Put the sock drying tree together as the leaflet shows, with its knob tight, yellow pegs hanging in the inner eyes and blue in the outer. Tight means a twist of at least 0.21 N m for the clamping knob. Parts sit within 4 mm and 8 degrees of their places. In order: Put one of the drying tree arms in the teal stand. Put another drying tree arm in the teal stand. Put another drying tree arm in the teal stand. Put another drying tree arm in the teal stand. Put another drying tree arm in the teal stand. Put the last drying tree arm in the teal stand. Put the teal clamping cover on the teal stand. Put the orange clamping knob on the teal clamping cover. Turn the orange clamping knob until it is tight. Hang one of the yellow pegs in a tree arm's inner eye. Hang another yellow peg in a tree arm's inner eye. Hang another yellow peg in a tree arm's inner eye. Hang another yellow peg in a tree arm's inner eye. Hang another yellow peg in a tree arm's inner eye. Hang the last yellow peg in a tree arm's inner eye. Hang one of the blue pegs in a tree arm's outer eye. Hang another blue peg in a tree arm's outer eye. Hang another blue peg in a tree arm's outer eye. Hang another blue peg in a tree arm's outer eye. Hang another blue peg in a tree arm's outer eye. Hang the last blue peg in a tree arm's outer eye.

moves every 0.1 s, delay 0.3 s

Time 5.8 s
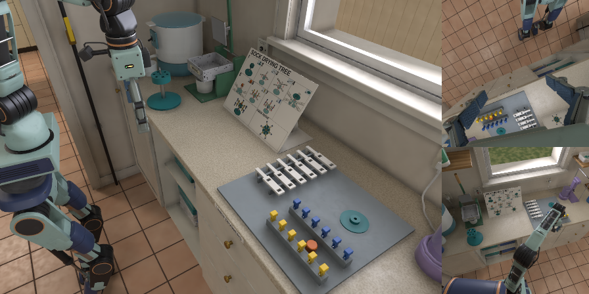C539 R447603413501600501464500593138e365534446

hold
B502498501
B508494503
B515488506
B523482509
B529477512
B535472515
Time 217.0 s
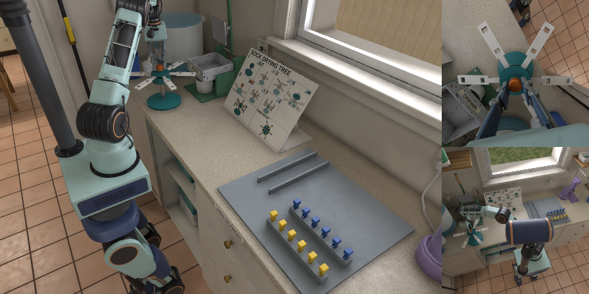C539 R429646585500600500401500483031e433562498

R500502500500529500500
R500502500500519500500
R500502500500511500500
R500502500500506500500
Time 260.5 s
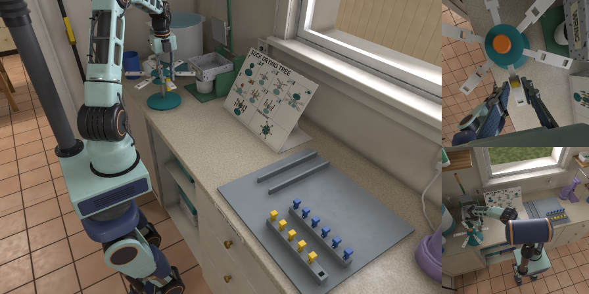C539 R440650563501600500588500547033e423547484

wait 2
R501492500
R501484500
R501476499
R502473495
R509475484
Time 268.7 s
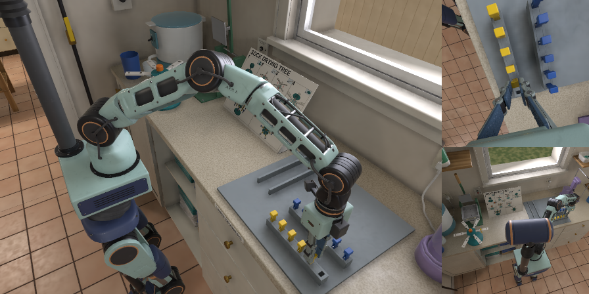C539 R558675360501600499587500549019e493574412

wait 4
Re503503505
Re506507512
Re508509515
Re508511515
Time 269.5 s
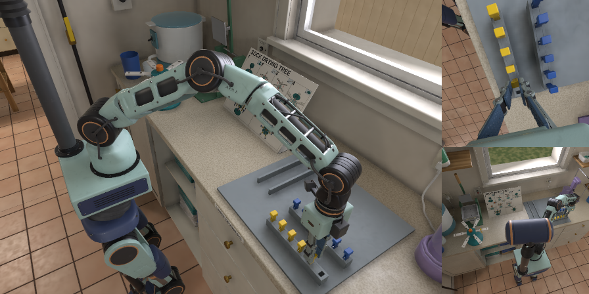C539 R558675360501600499587499549019e493574412

Re508512515
Re508513515
R500497500
R500493500
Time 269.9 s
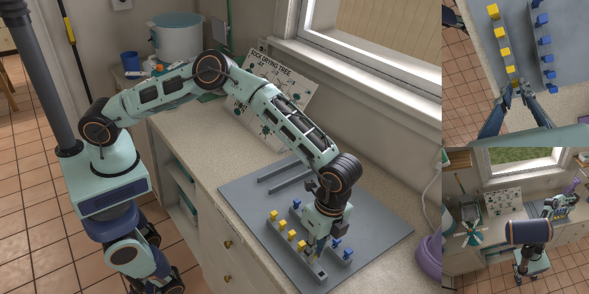C539 R558675360501600499587499549019e496578418

R500487499
R500483500
R500478500
R499474500
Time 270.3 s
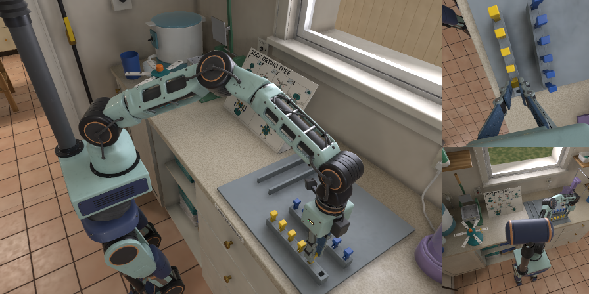C539 R558673360501600499587500550019e498580421

R500469500
R500466501
R498462502
R495459506
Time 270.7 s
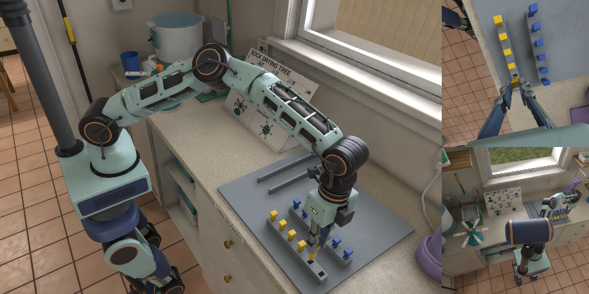C539 R558662360501600499587499549019e496576421

R490460515500499500500
R483466525500498501500e483475524
R477477533500496501500e479473532
R474488538500493501500e474472533
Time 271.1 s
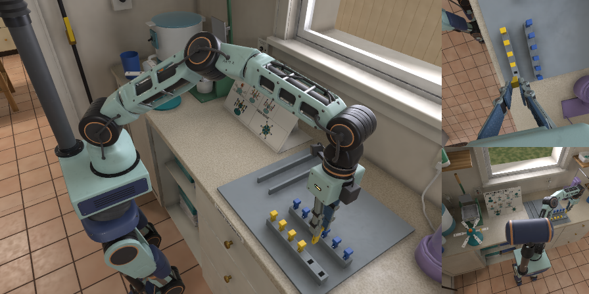C539 R556645362501600499587499550019e492570422

R472494540500490501500e470472531
R471497540500489501500e468474527
R471498540501489501500e466476523
R472497539500489501500
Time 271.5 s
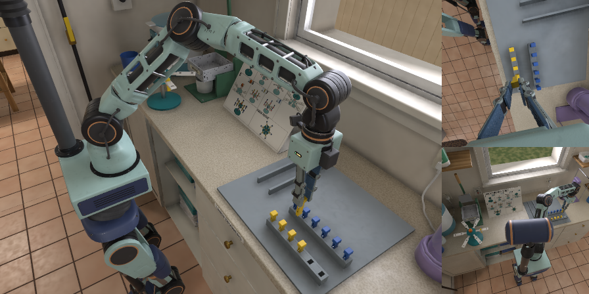C539 R546636377502600499582499557019e482557434

R472497540500487501500
R472498540500487501500
R472498540501486501500
R472498539501486502500
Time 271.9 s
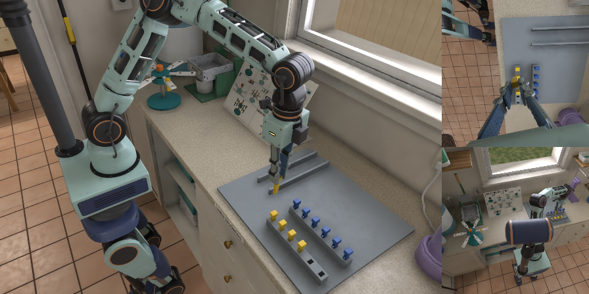C539 R534635395502600499571499570019e466545445

R472498540500486502500
R472499539500485501500
R472499539501485501500
R472498539501485501500
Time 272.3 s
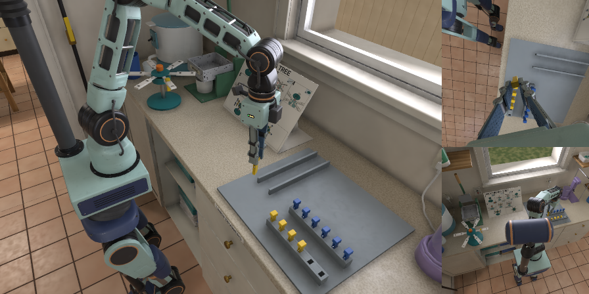C539 R522634413501600499555500584019e447536447

R472498541500484500500
R471498541500484500500
R471498539501484501500
R472499539501484502500
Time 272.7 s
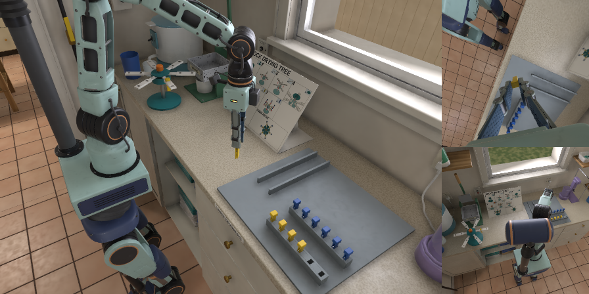C539 R510634431501600499534500594019e430530437

R472499539501484501500e494501478
R471498539501483501500e496501480
R471497538501483501500e498501488
R472498540500484501500e500501496
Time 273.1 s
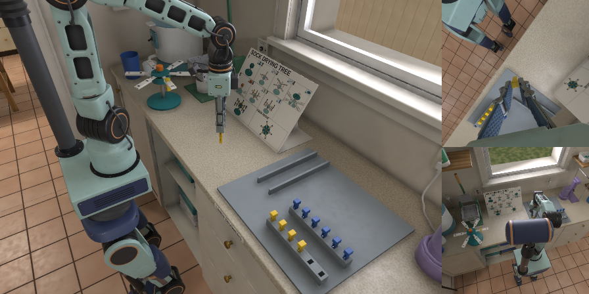C539 R498633449501600499509500600019e421529422

R472498541500484501500e502500501
R471497541501484501500
R471497539501484501500
R472498539501484501500
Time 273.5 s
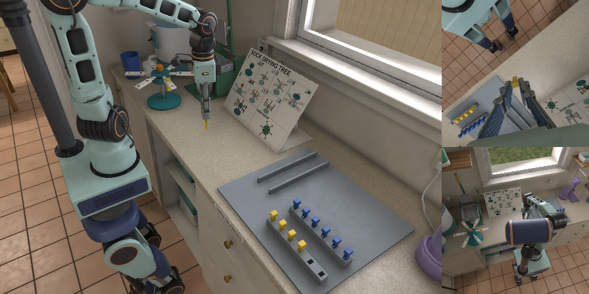C539 R485632466501600500484501599019e420530416

R472499541501484500500
R472499541501485500500
R471498540501485501500
R472498540501486501500
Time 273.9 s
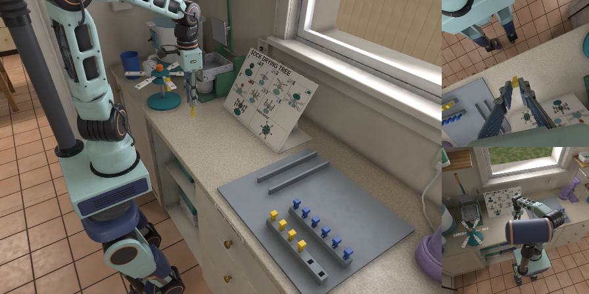C539 R473631484501600500460500592019e421529420

R472498540500486501500
R471498541500486500500
R472499540501487500500
R473499539501487501500
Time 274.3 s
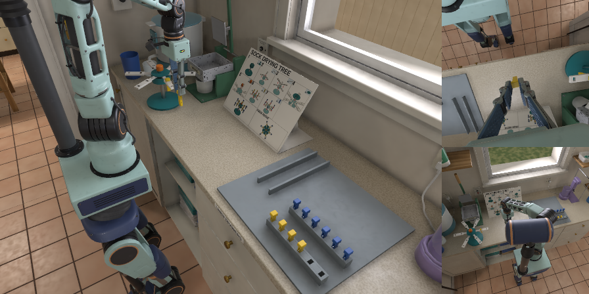C539 R462630500501600500443500582019e421529429

R473498539501488501500
R472498540501489500500
R471498540501490500500
R472498540501490500500e489508530
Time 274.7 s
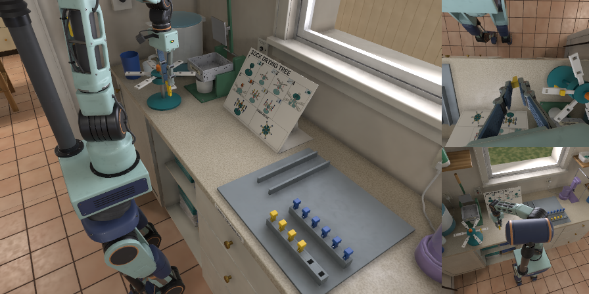C539 R448630520500600500426500567019e419530442

R473499539501492501500e488509530
R472498540
R474498538501499500500
R476499535
